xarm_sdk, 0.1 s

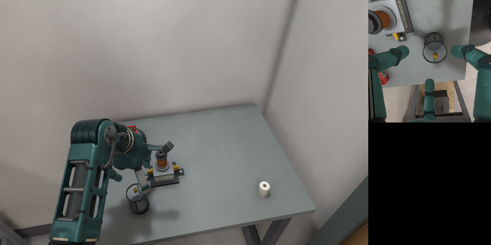R 416 -245 137, 1 0 -100, -54 84 -1, 75, tips 0 -46 152, 40 23 152, -40 23 152. Base. Camera 21 -185 716, 63 -33 -71, -47 -88 -1
arm.set_servo_cartesian([416.2, -245.1, 137.4, -179.6, 0.4, -147.1])
arm.set_gripper_position(429)
arm.move_thumb(0.0, -45.5, 152.2)
arm.move_index(39.5, 22.8, 152.1)
arm.move_middle(-39.5, 22.8, 152.3)
base.move(0.0, 0.0, 0.0)

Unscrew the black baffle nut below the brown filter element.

arm.set_servo_cartesian([436.1, -278.1, 151.7, -180.0, 0.0, -168.9])
arm.set_gripper_position(434)
arm.move_thumb(0.0, -45.8, 152.3)
arm.move_index(40.6, 23.7, 152.1)
arm.move_middle(-39.7, 23.1, 152.4)
